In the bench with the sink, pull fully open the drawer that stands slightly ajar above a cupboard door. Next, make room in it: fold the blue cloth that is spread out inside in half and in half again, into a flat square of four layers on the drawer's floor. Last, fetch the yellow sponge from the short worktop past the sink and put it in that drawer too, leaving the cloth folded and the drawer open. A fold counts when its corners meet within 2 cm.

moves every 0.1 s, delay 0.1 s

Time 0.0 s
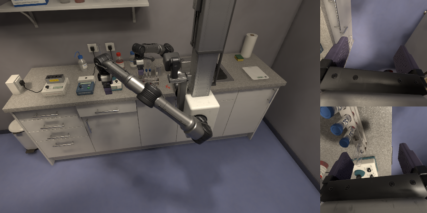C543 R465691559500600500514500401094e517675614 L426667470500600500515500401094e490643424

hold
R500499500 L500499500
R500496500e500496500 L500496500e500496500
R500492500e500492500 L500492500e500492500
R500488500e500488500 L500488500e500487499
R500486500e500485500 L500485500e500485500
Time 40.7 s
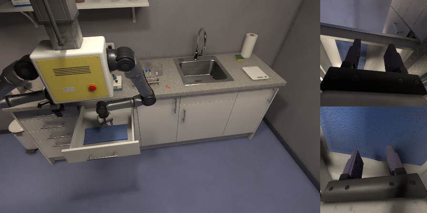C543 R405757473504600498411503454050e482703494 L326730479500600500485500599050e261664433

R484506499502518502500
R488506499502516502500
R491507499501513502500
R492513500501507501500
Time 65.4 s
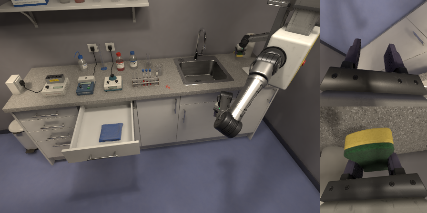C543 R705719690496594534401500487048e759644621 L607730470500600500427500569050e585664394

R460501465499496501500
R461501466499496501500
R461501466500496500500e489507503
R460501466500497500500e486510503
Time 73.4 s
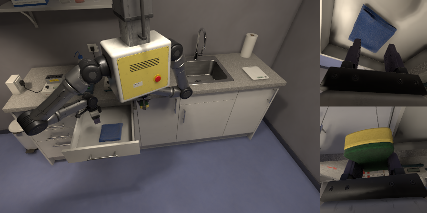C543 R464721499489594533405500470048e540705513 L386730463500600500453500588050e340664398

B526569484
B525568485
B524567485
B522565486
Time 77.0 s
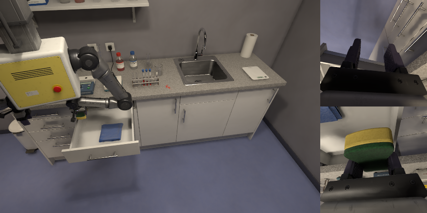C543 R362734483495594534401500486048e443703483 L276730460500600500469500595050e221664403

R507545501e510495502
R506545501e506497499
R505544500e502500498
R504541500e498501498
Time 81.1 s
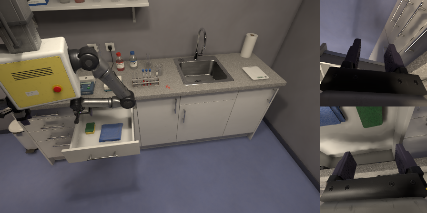C543 R366736483495594534401500485082e448701484 L276730460500600500469500595050e220664403

hold
hold
hold
hold
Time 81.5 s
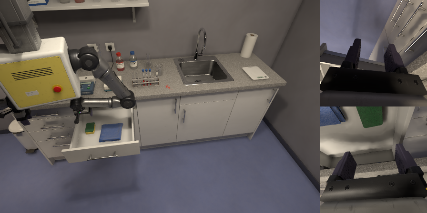C543 R366736483495594534401500485082e448700484 L276730460500600500469500595050e220664403

hold
hold
hold
hold
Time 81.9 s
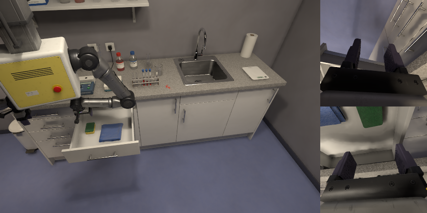C543 R366736483495594534401500485082e448700484 L276730460500600500469500595050e220664403

done
